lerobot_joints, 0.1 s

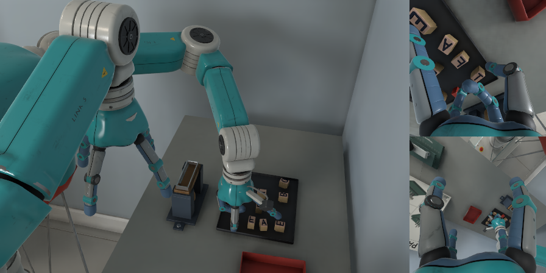R joints 102 10 -47 84 95 -115 6, 349 66 324, 0 0 -100, 0 100 0, 126, tips 0 -73 123, 72 0 123, 0 72 123, -72 0 123. L joints 60 69 -71 107 -100 75 -16, 431 324 23, 0 0 -100, 37 -93 0, 40, tips 0 27 123, 99 0 106, 0 -27 123, 17 0 87. Torso joints 405. Camera 644 -274 704, -35 73 -58, 90 44 0
{"right_j1.pos": 101.6, "right_j2.pos": 10.3, "right_j3.pos": -47.0, "right_j4.pos": 83.8, "right_j5.pos": 94.6, "right_j6.pos": -115.2, "right_j7.pos": 6.4, "right_grip.pos": 100, "right_thumb_x.pos": 0.0, "right_thumb_y.pos": -72.5, "right_thumb_z.pos": 123.2, "right_index_x.pos": 72.4, "right_index_y.pos": 0.0, "right_index_z.pos": 123.3, "right_middle_x.pos": 0.0, "right_middle_y.pos": 72.4, "right_middle_z.pos": 123.3, "right_ring_x.pos": -72.4, "right_ring_y.pos": 0.0, "right_ring_z.pos": 123.3, "left_j1.pos": 60.1, "left_j2.pos": 68.5, "left_j3.pos": -71.5, "left_j4.pos": 107.3, "left_j5.pos": -100.3, "left_j6.pos": 75.1, "left_j7.pos": -16.0, "left_grip.pos": 32, "left_thumb_x.pos": 0.0, "left_thumb_y.pos": 26.7, "left_thumb_z.pos": 123.3, "left_index_x.pos": 98.5, "left_index_y.pos": 0.0, "left_index_z.pos": 106.4, "left_middle_x.pos": 0.0, "left_middle_y.pos": -27.0, "left_middle_z.pos": 123.3, "left_ring_x.pos": 16.7, "left_ring_y.pos": 0.0, "left_ring_z.pos": 86.9, "t1.pos": 405.0}

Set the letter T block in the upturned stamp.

{"right_j1.pos": 101.6, "right_j2.pos": 10.3, "right_j3.pos": -47.0, "right_j4.pos": 83.8, "right_j5.pos": 94.6, "right_j6.pos": -115.2, "right_j7.pos": 6.4, "right_grip.pos": 100, "right_thumb_x.pos": 0.0, "right_thumb_y.pos": -72.5, "right_thumb_z.pos": 123.2, "right_index_x.pos": 72.3, "right_index_y.pos": 0.0, "right_index_z.pos": 123.3, "right_middle_x.pos": 0.0, "right_middle_y.pos": 72.3, "right_middle_z.pos": 123.3, "right_ring_x.pos": -72.3, "right_ring_y.pos": 0.0, "right_ring_z.pos": 123.3, "left_j1.pos": 60.1, "left_j2.pos": 68.5, "left_j3.pos": -71.5, "left_j4.pos": 107.3, "left_j5.pos": -100.3, "left_j6.pos": 75.1, "left_j7.pos": -16.0, "left_grip.pos": 17, "left_thumb_x.pos": 0.0, "left_thumb_y.pos": 15.2, "left_thumb_z.pos": 123.3, "left_index_x.pos": 97.8, "left_index_y.pos": 0.0, "left_index_z.pos": 105.7, "left_middle_x.pos": 0.0, "left_middle_y.pos": -16.5, "left_middle_z.pos": 123.3, "left_ring_x.pos": 16.6, "left_ring_y.pos": 0.0, "left_ring_z.pos": 86.9, "t1.pos": 405.1}
